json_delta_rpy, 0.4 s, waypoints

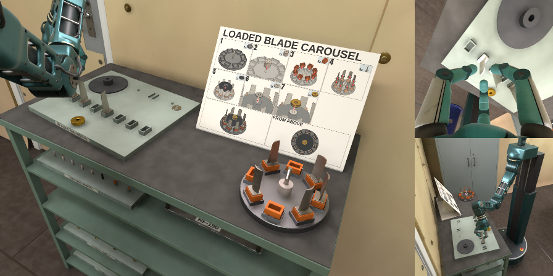R 542 254 110, 0 0 -100, -2 -100 0, 31, tips 0 -24 152, 21 12 152, -21 12 153. Base. Camera -165 -396 523, 77 22 -59, 30 -95 4

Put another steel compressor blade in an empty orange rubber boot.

{"arm": {"position": {"x": -0.6, "y": -0.5, "z": -18.0}, "thumb": {"thumb_x": 0.0, "thumb_y": -0.1, "thumb_z": 0.0}, "index": {"index_x": 0.7, "index_y": -0.1, "index_z": 0.5}, "middle": {"middle_x": 0.0, "middle_y": -0.2, "middle_z": 0.1}}}
